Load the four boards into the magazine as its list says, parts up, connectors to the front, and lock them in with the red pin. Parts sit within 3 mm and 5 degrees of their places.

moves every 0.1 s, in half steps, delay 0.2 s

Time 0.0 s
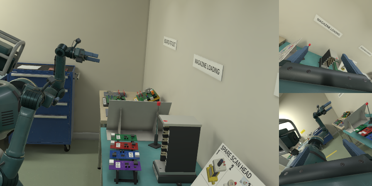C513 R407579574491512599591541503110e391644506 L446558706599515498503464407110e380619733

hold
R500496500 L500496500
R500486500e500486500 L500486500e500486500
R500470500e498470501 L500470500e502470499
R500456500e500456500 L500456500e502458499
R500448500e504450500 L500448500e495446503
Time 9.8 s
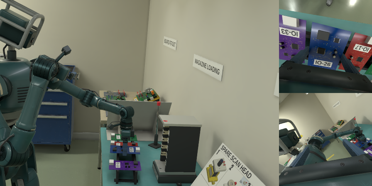C513 R428548560501512599591541494110e405613494 L494672648500600500498500600099e435615694

L500500500500602500500
L500500500502608499500
L501500502500612500500
L500500500500612500500
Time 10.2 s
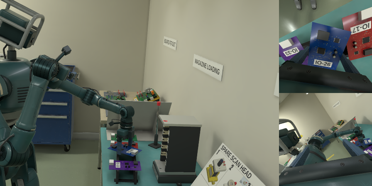C513 R428548560501512599591541494110e405613494 L494672648500600500556500583099e436613695

L500500500500610500500
L500498500502612499500
L501500502502612499500
L500500500500612500500
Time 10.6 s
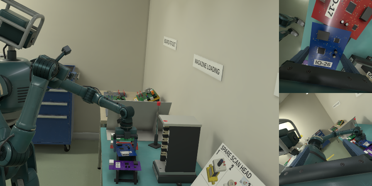C513 R428548560501512599591541494110e405613494 L494672648500600500599500516099e437611696

L500500500500612500500e506482506
L500498500500610500500
L500498500500604500500
L500500500500594500500
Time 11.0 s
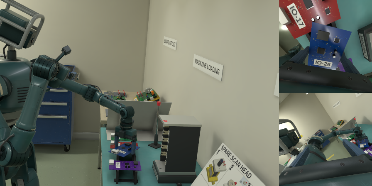C513 R428548560501512599591541494110e405613494 L494672648500600500585500447099e438608697

L498500501500576500500
L500502500500556500500
L500514500500530500500
L500526500500510500500
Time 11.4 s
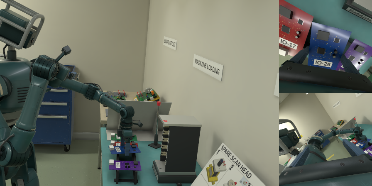C513 R428548560501512599591541494110e405613494 L494672648500600500523500403099e439606697

L500530500
L500526500
L500522500
L500516500
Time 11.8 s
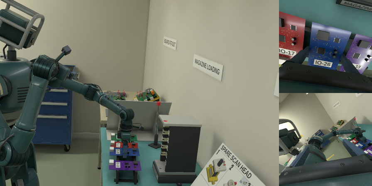C513 R428548560501512599591541494110e405613494 L494677648500600500509500400099e439607697

L500508500
hold
L500502500500502500500
hold
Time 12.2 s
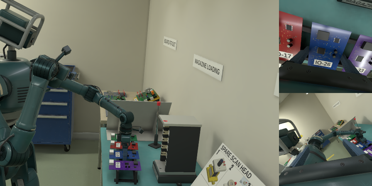C513 R427548560501512599591541494110e405613494 L494680648500600500509500400099e439608696

hold
L500502500499500498511
hold
L500500500500500500500
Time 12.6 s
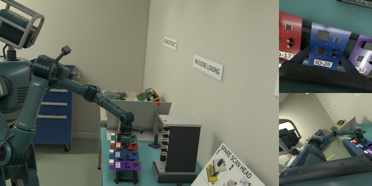C513 R427548560501512599591541494110e405613494 L494680648500600500509500400099e439608695

hold
L500496500
L500478500
L500458500501500497500
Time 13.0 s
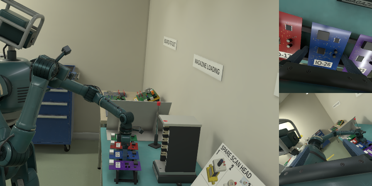C513 R428548560501512599591541494110e405613494 L494680648500600500509500400110e439608696

L494452499502500485500
L486460497504500472500
L477478497507500458500
L471492499508500448460
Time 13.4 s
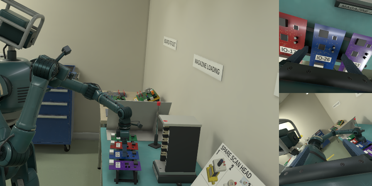C513 R428548560501512599591541494110e405613494 L493672648507600501509501400110e438606699

L465498500506500445460
L462494500504502446460
L461488501503502444464
L460484504505502443500
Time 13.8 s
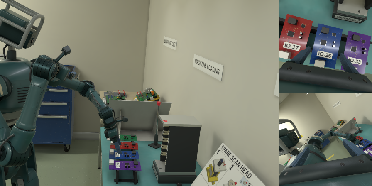C513 R428548560500512599591541495110e405613494 L487670648543590507510503401092e430604708

L456482506502502442500
L458480505501502445500
L464482503500500453500
L473484502500500465500
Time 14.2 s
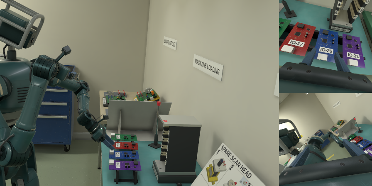C513 R428548560500512599591541495110e405613494 L478666649576565508509502400060e421606713

L488492503500500481500
L497498502500500493500
hold
hold
